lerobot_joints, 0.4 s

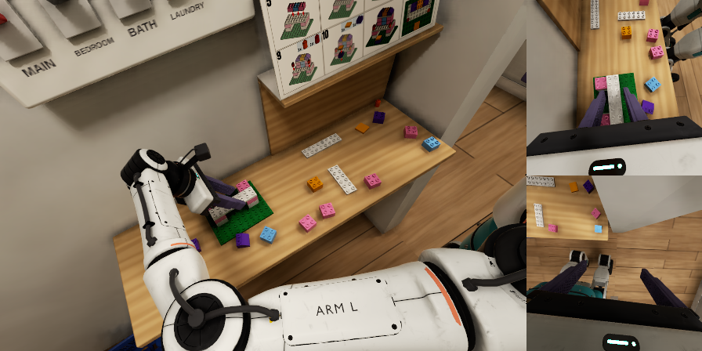R joints 117 52 -78 125 -57 106 -100, 299 -197 282, 0 0 -100, 0 -100 0, 128. L joints 81 76 -88 71 120 -82 -90, 455 465 71, 8 -48 -87, -99 -17 0, 43. Torso joints 287. Base. Camera 81 463 652, 56 -13 -82, -39 -91 -13
{"right_j1.pos": 116.9, "right_j2.pos": 52.3, "right_j3.pos": -78.3, "right_j4.pos": 125.5, "right_j5.pos": -56.5, "right_j6.pos": 105.9, "right_j7.pos": -100.2, "right_grip.pos": 100, "left_j1.pos": 80.7, "left_j2.pos": 76.4, "left_j3.pos": -88.4, "left_j4.pos": 70.5, "left_j5.pos": 119.7, "left_j6.pos": -81.6, "left_j7.pos": -90.4, "left_grip.pos": 34, "t1.pos": 287.4, "forward.pos": 0.0, "left.pos": 0.0, "turn_left.pos": 0.0}

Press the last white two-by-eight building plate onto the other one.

{"right_j1.pos": 116.9, "right_j2.pos": 52.3, "right_j3.pos": -78.3, "right_j4.pos": 125.5, "right_j5.pos": -56.5, "right_j6.pos": 105.9, "right_j7.pos": -100.2, "right_grip.pos": 100, "left_j1.pos": 80.7, "left_j2.pos": 82.5, "left_j3.pos": -87.2, "left_j4.pos": 97.9, "left_j5.pos": 111.3, "left_j6.pos": -65.9, "left_j7.pos": -47.9, "left_grip.pos": 86, "t1.pos": 287.3, "forward.pos": -0.1, "left.pos": 0.0, "turn_left.pos": 0.0}
